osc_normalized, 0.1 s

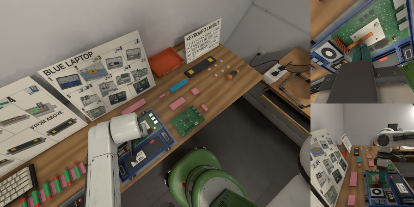R 575 200 40, 0 0 -100, -37 -93 0, 8. Base. Head -35 68. Camera 489 163 569, 31 -22 -93, -57 -82 0

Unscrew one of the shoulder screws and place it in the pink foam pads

[-0.001, -0.002, 0.000, -0.006, -0.009, 0.144, 1.00, 0.000, 0.000, 0.000, 0.000, 0.000]
